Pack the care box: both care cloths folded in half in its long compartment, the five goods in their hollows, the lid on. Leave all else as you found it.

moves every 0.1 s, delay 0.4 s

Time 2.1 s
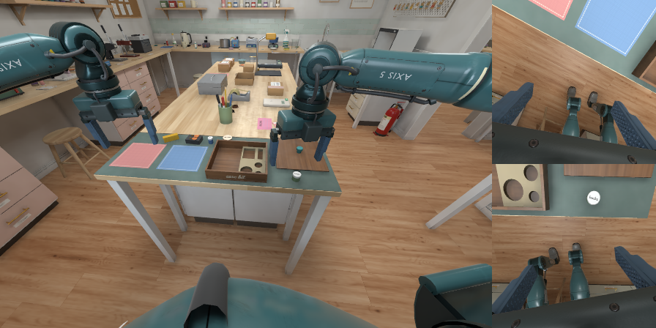C541 R532571335500600500599500515110e601521304 L426567344501600500599499517110e390522278

hold
B503502498
B511507493
B522513486
B533519479
B542525474
B548529470
B552530467
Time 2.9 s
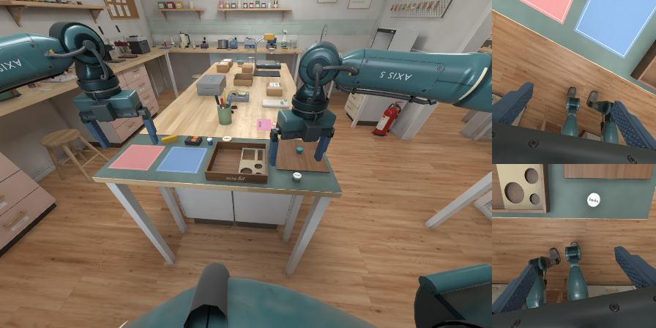C541 R531571335499600500599501515110e601521304 L425566344501600500599499517110e391522276

B554530466
B553530467
B549529469
B543525473
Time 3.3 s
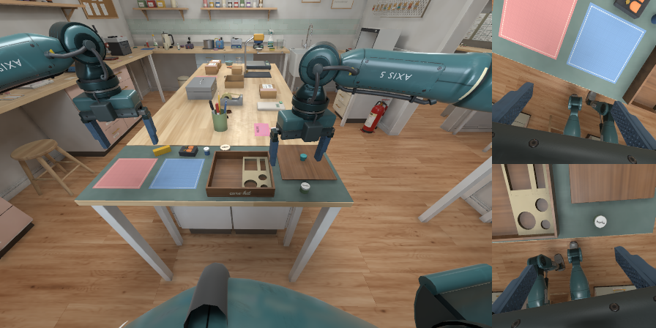C541 R532571335500600500599500515110e601521304 L426567344501600500599499517110e390522279

B535521478
B526515484
B516509490
hold
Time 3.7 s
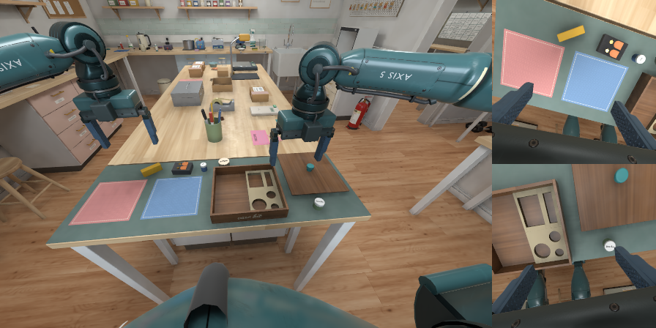C541 R532572335500600500599500515110e601521304 L426567344501600500599499517110e391522278

hold
hold
hold
hold
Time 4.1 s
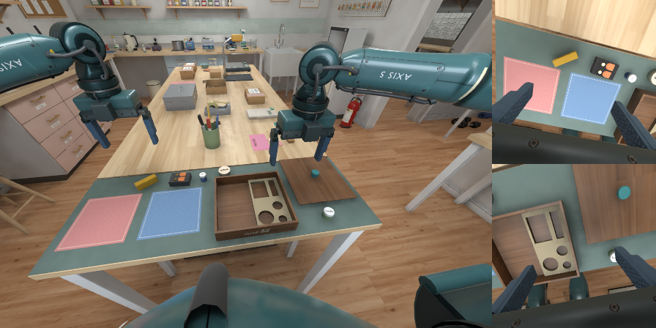C541 R532572335500600500599500515110e601521304 L426567344501600500599499517110e390522278

hold
hold
R509500501500501500500 L507505496500500500460
R519500503500502500500 L516511491500500500460
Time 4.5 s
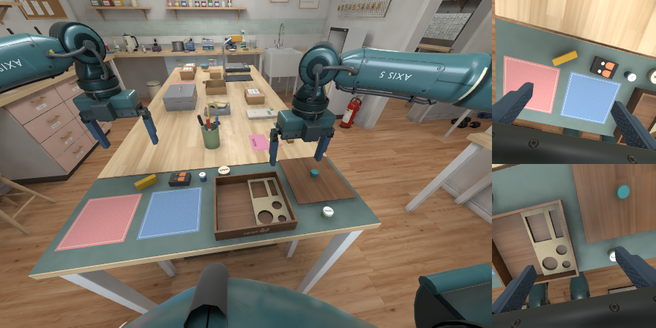C541 R532572335500600500599500515110e601521304 L426567344501600500599499517110e390522278

R534500505500504500500 L528520485500501500460
R546500507500506500500 L538527479500501500460
R554500509500507500500 L544532476500501501460
R556500509500507499500e527510473 L546532475500501501460
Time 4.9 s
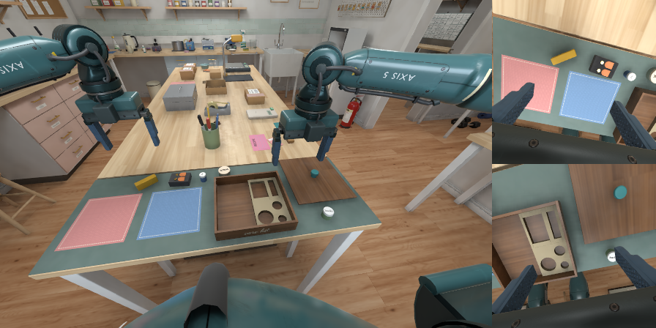C541 R536571336500600500599500514110e604522302 L429569342501600500599499517099e390523278

R555501508500506499500e522506474 L545532475500501500460
R550500508500506499500e518506477 L541529477500501499463
R538500506500505499500 L531522483
R524500504500503500500 L520514489
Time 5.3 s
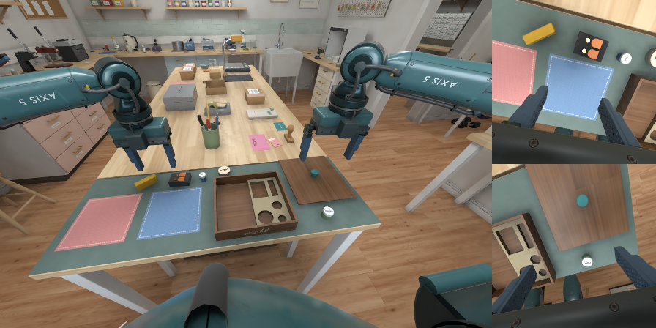C541 R558572340499600500600501504110e616527291 L447582332499600500599501515063e392527281

R511500502 L510507495
hold
R500500500500500499500
hold
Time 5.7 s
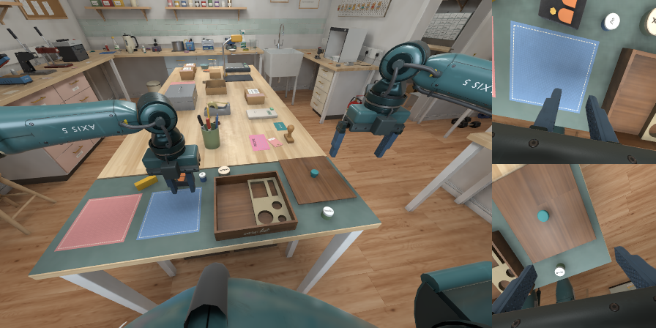C541 R575572342499600500600501497110e622529284 L461592324500600500599500514027e397530286

L500501500
L501507501
L501515502
L503525504500499501500e505508505
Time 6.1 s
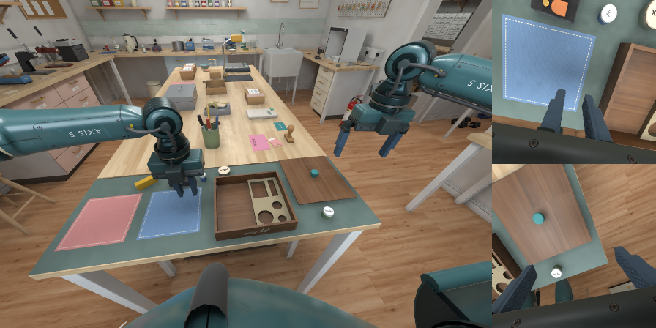C541 R576572343500600500600500497110e622529283 L462593324500600500599500514026e397531287

L504531505
L503530504
L502525503
L501517501
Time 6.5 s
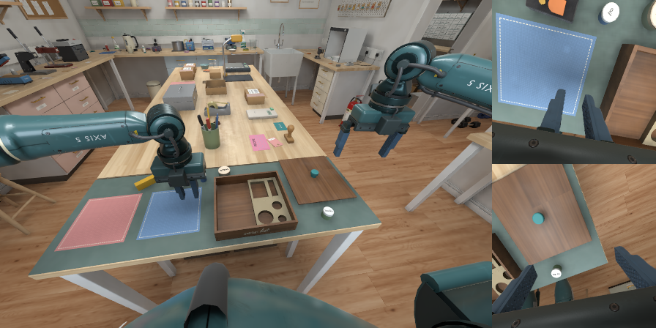C541 R576572343500600500600500497110e622529284 L463599325500600500599500515026e399533288

L500510500
hold
hold
hold
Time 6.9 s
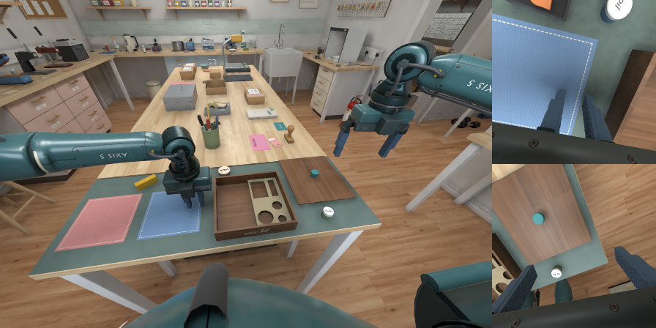C541 R576572343500600500600500497110e622529283 L464610326499600500599501515026e401539290

L500502500
L500502500501499499495
hold
L501503500500500500495
hold
L502503501500500499494
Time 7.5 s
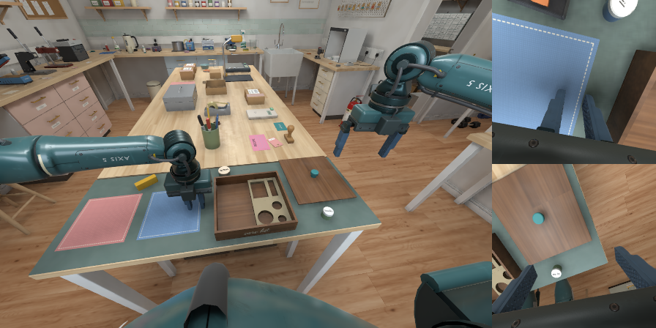C541 R576572343500600500600500497110e622529284 L464611326499600500599501516022e400539290

hold
L502503500500500499494
L502503500500500499494
hold
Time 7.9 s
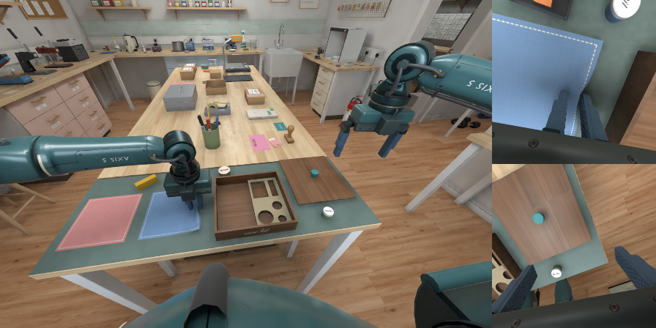C541 R576572343500600500600500497110e622529284 L464611326499600500599501516013e400539290

L502503500500500499495
hold
hold
hold
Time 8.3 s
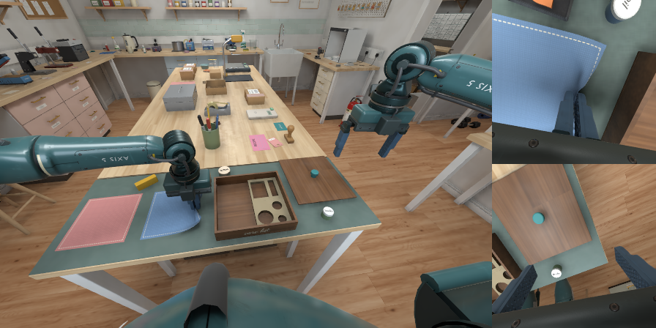C541 R576572343500600500600500497110e622529284 L464611326499600500599501516004e400539290

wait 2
L504498500
L507493499
L510484498
L513476496
L518474495
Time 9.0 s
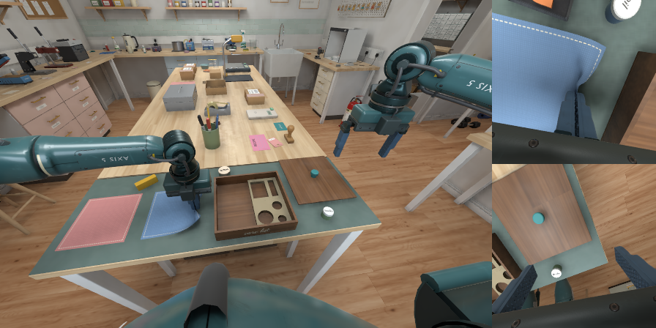C541 R576572343500600500600500497110e622529284 L464611326499600500599501516002e400539290

L523475496
L528481499
L533487501
L537495504e533495514
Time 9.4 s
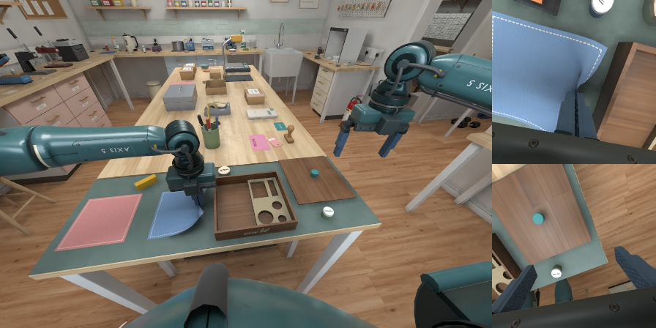C541 R576572343500600500600500497110e622529284 L470602325500600500599500516002e403535291

L539501506
L539505506
L538506506
L537508506
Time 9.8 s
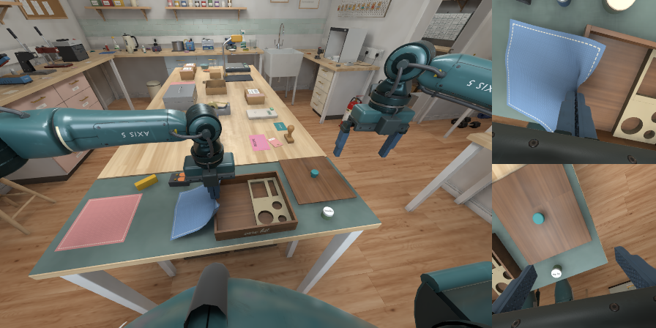C541 R576572343500600500600500497110e622529284 L484596325499600500599501516002e415532297

L535509506
L533510506
L530510505
L522508503
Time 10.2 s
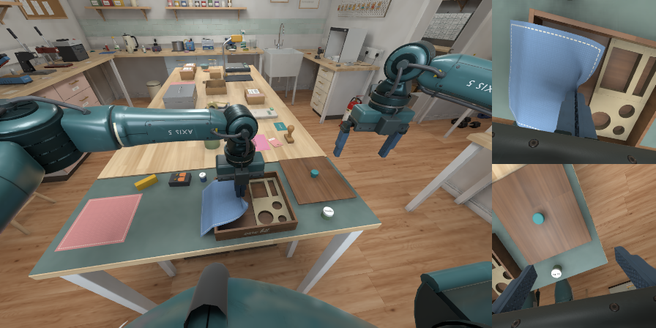C541 R576572343500600500600500497110e622529284 L501598328499600500599501516002e432534302

L513505502
L506503501
hold
L500500500
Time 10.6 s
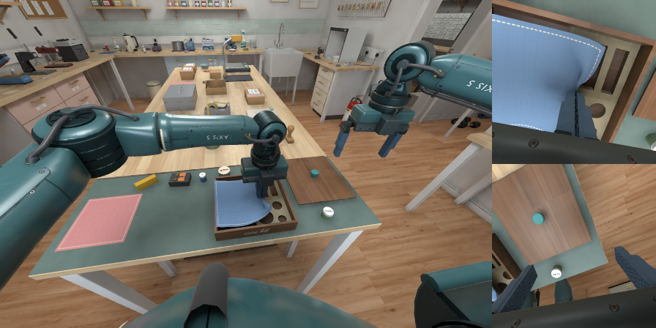C541 R576572343500600500600500497110e622529283 L514602330499600500599501516002e445537303

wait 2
L497497499
L493494498
L488490497500500499500
L483487496500500498500
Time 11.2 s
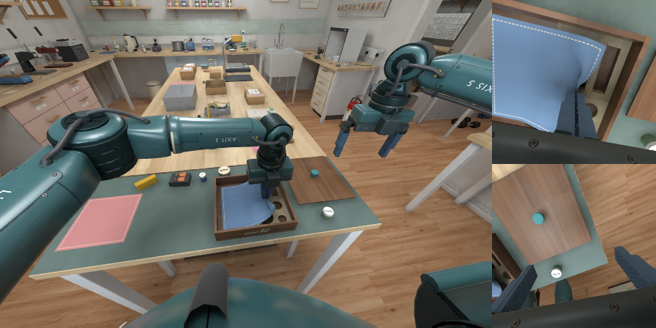C541 R576572343500600500600500497110e622529284 L516603330500600500599500516002e446538303

L479487496501500496500
L477489496501500493500
L477494496501500490500
L477499496501501487500
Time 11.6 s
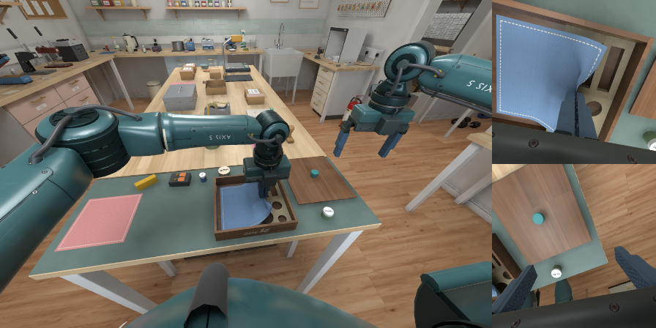C541 R576572343500600500600500497110e622529283 L512600329501600500599499516002e439535303

L478502496502501484500
L479504497503500482500
L481507497503500482500
L483508497502500483500
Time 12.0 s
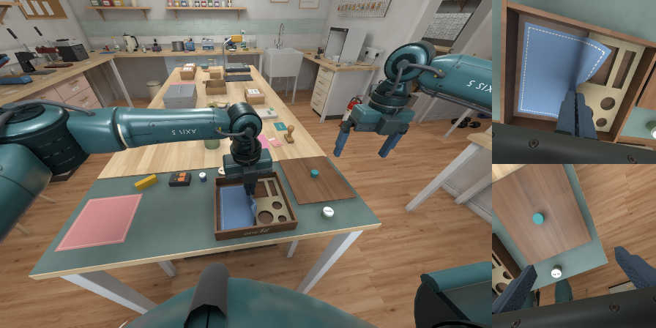C541 R576572343500600500600500497110e622529283 L502596327513599503598486516002e421536299

L485509497502500486500
L487510498502500489500
L492509499501500492500
L495506499500500495500
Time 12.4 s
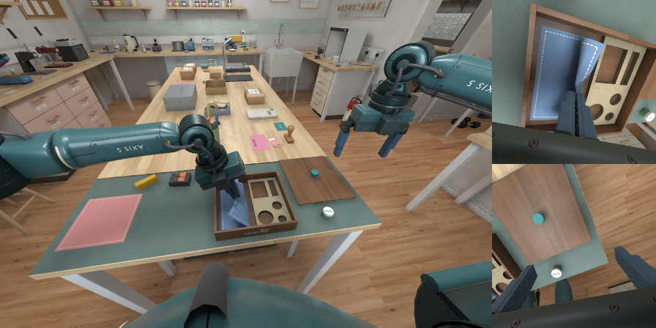C541 R576572343500600500600500497110e622529283 L493598326539592507591460514002e401545290

hold
hold
hold
hold
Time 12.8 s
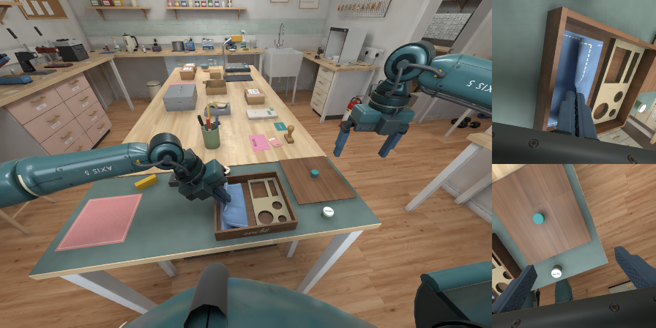C541 R576572343500600500600500497110e622529283 L488602325553585509584447514002e393551283

L500501500500500500511
Le499497500
L500500500
hold
L499498500500500501500
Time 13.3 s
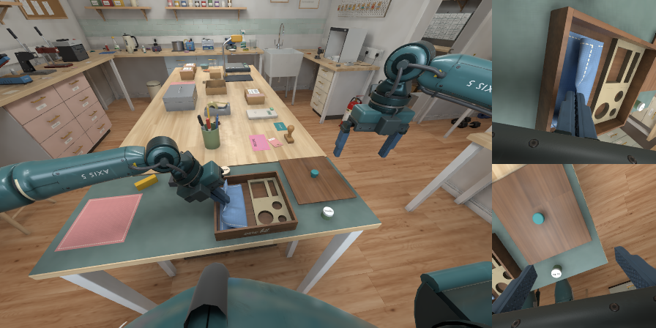C541 R576572343500600500600500497110e622529283 L487602325553584509583446514002e393551283

L497495500500500503500
L499492500499500508500
L503490500498500515500
L507492501497500521500
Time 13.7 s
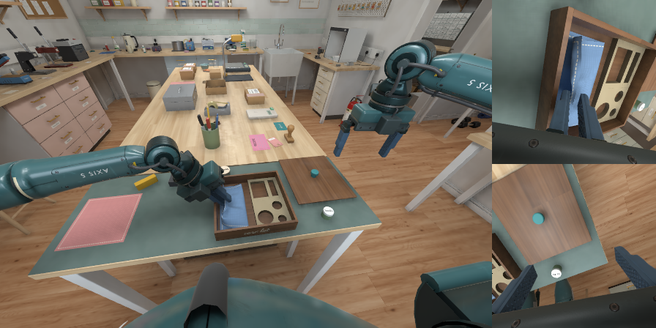C541 R576571343500600500600500497110e622529284 L487602325553584509583446514013e393549283

L511497502496500525500
L513502503496500525500
L513507503497500522500
L510512501498499515500
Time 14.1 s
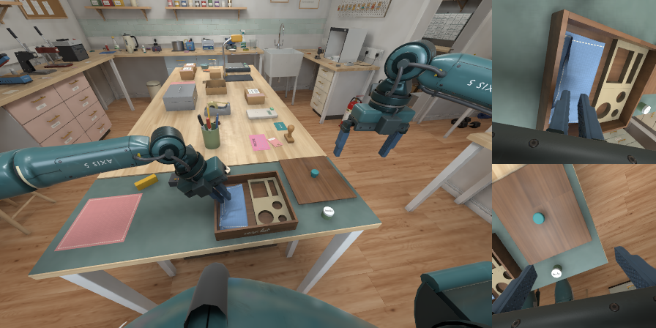C541 R576571343500600500600500497110e622529284 L488598325538592507591461514013e401542290

L505516500499500508500
L498517500499500503500
L492515499
L488511498
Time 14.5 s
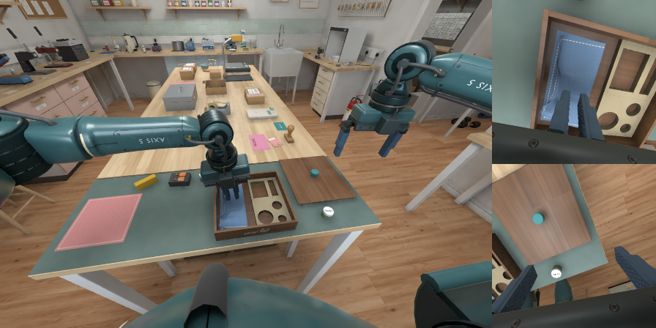C541 R576571343500600500600500497110e622529283 L493600326505600501599495516013e422536300

L486506498
L487504498
L490503499
L494501499
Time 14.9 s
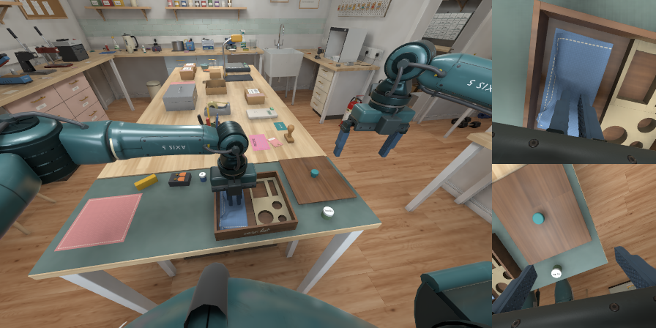C541 R576571343500600500600500497110e622529283 L492607325500600500599500516013e421539300

hold
L500500500
hold
hold
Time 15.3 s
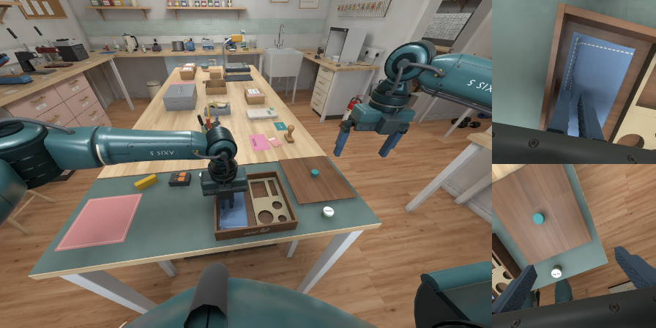C541 R576571343500600500600500497110e622529283 L487608325500600500599500516013e417539298

L500493500
L500485500
L498474500e498482498
L494467499
L481470497
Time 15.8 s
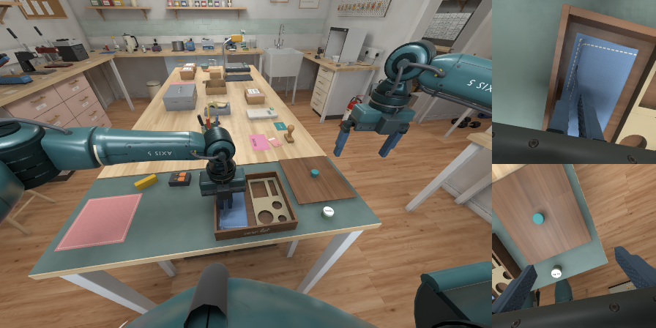C541 R576571343500600500600500497110e622529283 L486608325500600500599500516013e417539298

L466480495500500500513
L451490493
L441498492
L436501491
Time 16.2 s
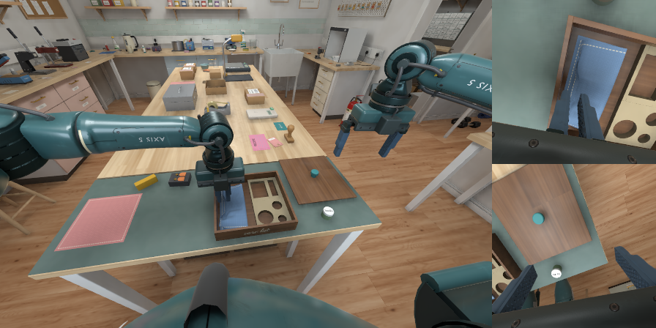C541 R576571343500600500600500497110e622529284 L484596324500600500599500516013e413531296

L436501491
L436501491e461503459
L437502491e466501457
R500500500 L439502492
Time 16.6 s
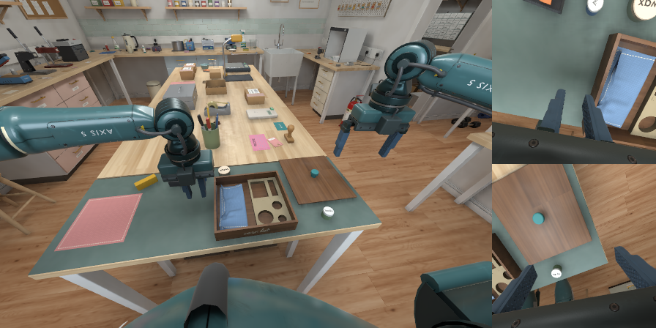C541 R576571343500600500600500497110e622529283 L461592321501600501599499516026e392531283

L444501493
L457500494499500501500
L473501496
L488501499
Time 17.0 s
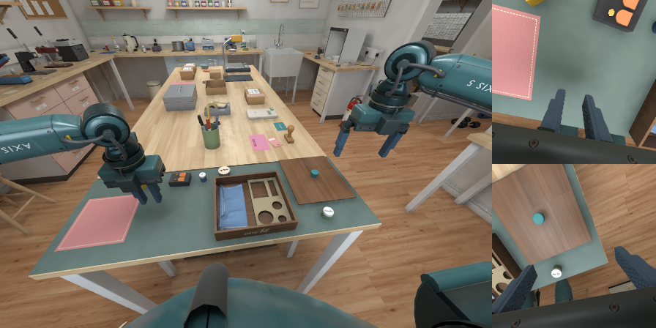C541 R576571343500600500600500497110e622529284 L430593317501600501599499516026e376533263

L496500500
hold
hold
L501507502
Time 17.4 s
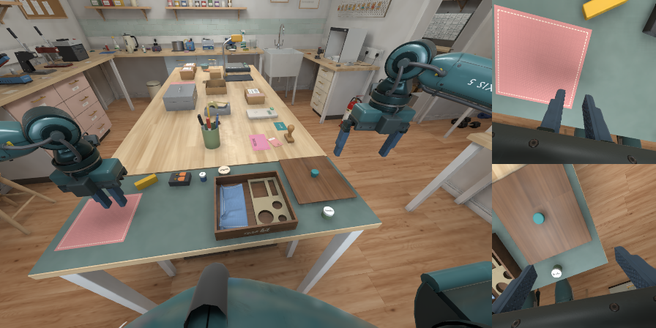C541 R576571343500600500600500497110e622529284 L417593315500600500599500516026e372534255

L502515505
L502524508
L501529509
L501528507
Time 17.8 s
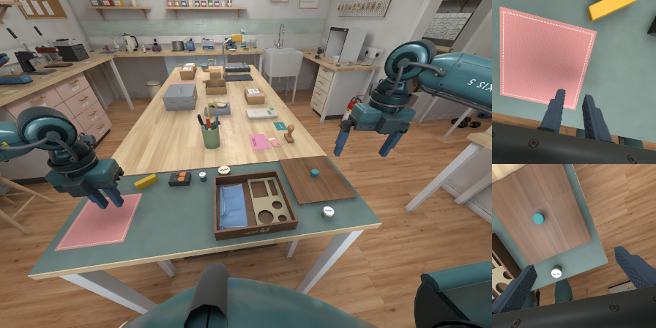C541 R576571343500600500600500497110e622529284 L416593315500600500599500516026e372535255

L501523504
L500516501
L500509500
hold
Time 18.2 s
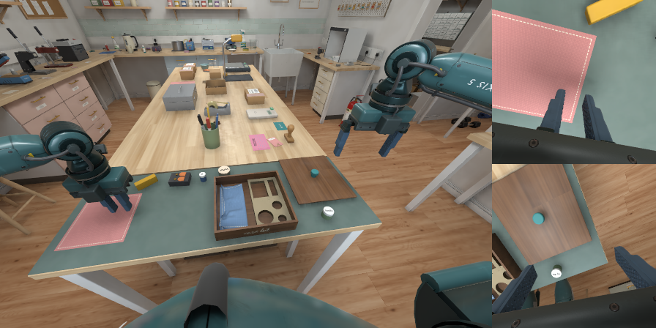C541 R576571343500600500600500497110e622529284 L417604318500600500599500516026e374539259

L500501500
hold
hold
hold
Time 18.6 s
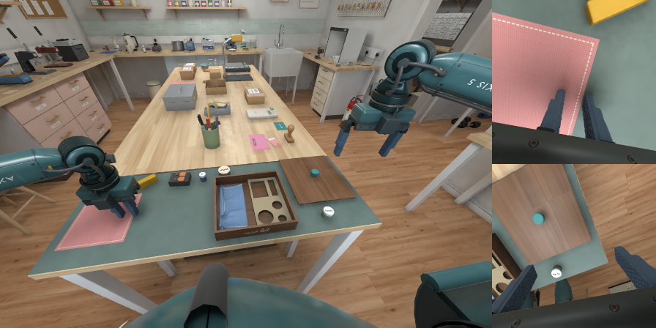C541 R576571343500600500600500497110e622529284 L417610319500600500599500516026e374540260

L500502500500500500496
hold
L501502500500500499494
hold
L501502500500500499495
Le501496501
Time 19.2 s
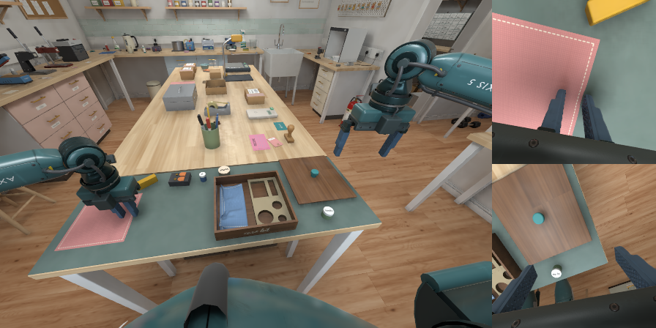C541 R576571343500600500600500497110e622529284 L417611319499600500599501516022e374540260

L501502500500500500494
L501502500500500500494
L502502500
L502502500500500499495
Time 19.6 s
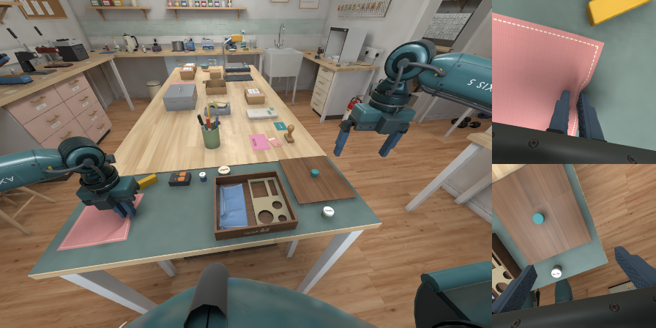C541 R576571343500600500600500497110e622529284 L417610319500600500599500516012e374540260

hold
hold
hold
hold
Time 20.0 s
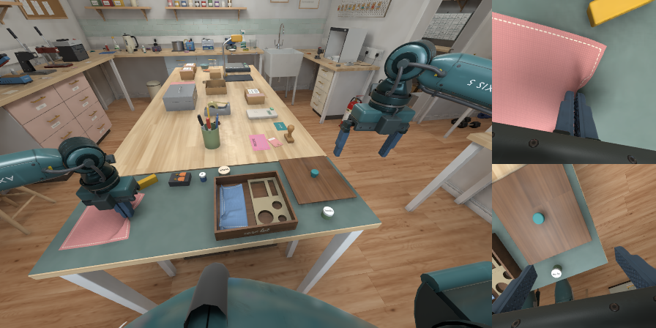C541 R576571343500600500600500497110e622529284 L417611319499600500599501516002e374539260

L503498500
L506493500
L512485501
L519481501
L529483501
L538487502
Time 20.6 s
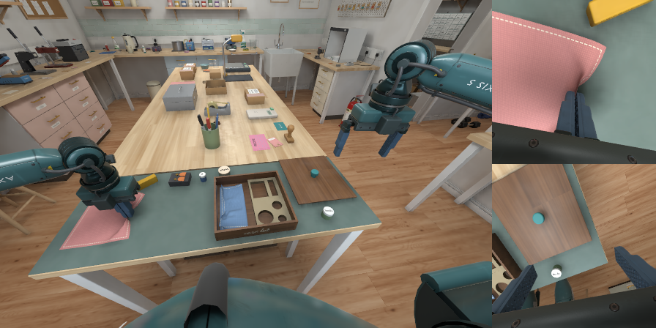C541 R576571343500600500600500497110e622529284 L418610319500600500599500516002e374539260

L544491503
L547495502
L549498502
L549499502e529496531
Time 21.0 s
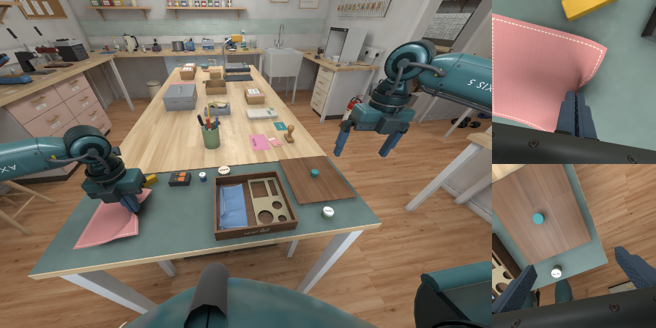C541 R576571343500600500600500497110e622529284 L428603320500600500599500516002e378536267

L548498502
L546495502
L543492503
L539489505
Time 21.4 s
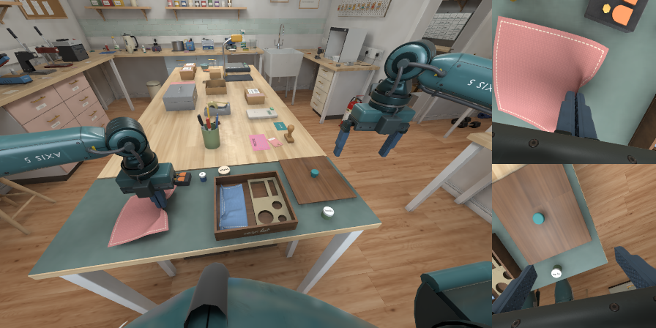C541 R576571343500600500600500497110e622529284 L449601321500600500599500516002e389535280

L537490505
L537492506
L538496507
L539499506
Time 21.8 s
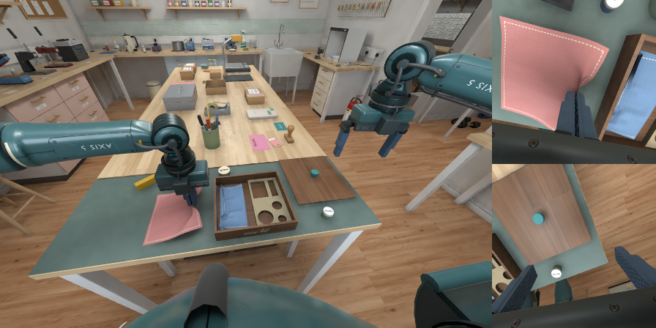C541 R576572343500600500600500497110e622529284 L469598322500600500599500516002e403534291

L540502506e536499512
L539503507
L538505506
L536507506501500500500
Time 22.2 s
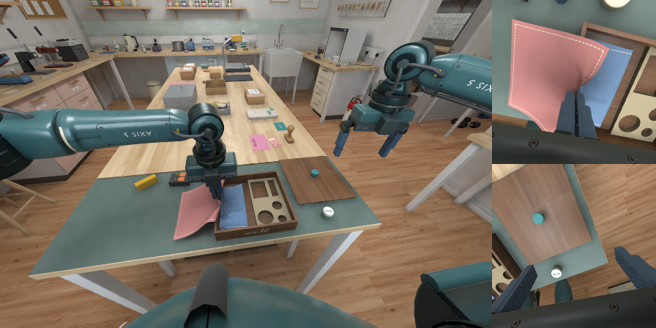C541 R576572343500600500600500497110e622529284 L486595325500600499599500516002e418533298

L533508506
L530508505
L523506503
L514504502
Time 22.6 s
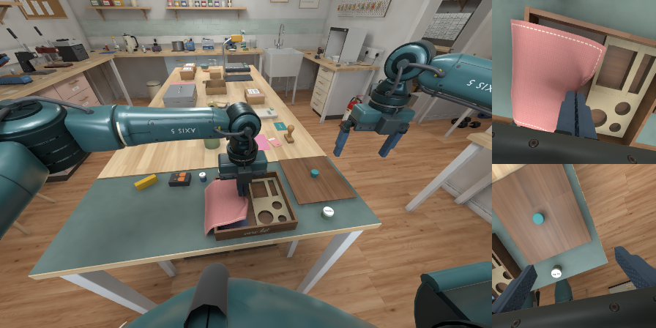C541 R576571343500600500600500497110e622529284 L505597328500600500599500516002e435534302

L506502501
L502501500
hold
L500500500
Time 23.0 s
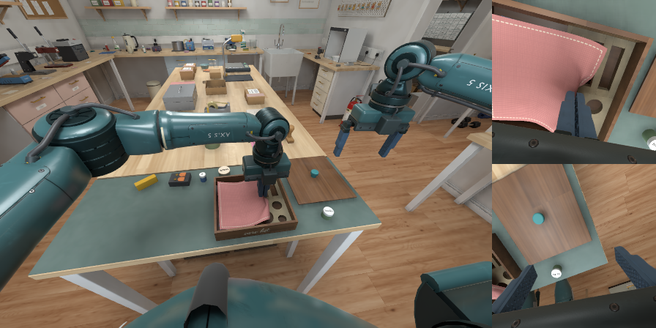C541 R576572343500600500600500497110e622529284 L515600329500600500599500516002e445536303

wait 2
L497498500
L494495499
L488492498499500498500
L482490497499500497500
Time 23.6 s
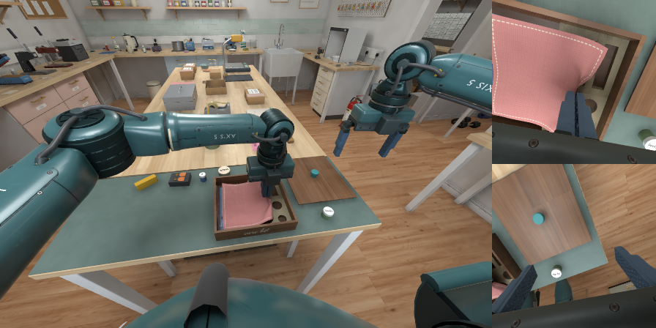C541 R576572343500600500600500497110e622529284 L516600329500600500599500516002e446537303

L478490497500500495500
L477492496501500493500
L476496496502501490500
L476499496502501487500
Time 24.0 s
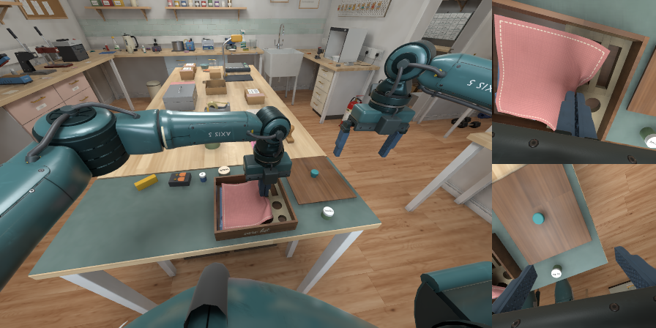C541 R576572343500600500600500497110e622529283 L510597329502600500599498516002e439535303

L477502496502500484500
L479505497502500483500
L481506497502500483500
L483508497502500483500
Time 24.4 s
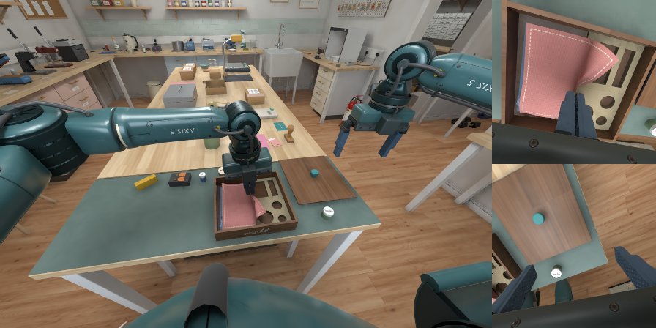C541 R576572343500600500600500497110e622529284 L501595327515599502598485515002e420537299

L485510498502500485500
L487511498502500489500
L491509498501500492500
L495506499501500495500
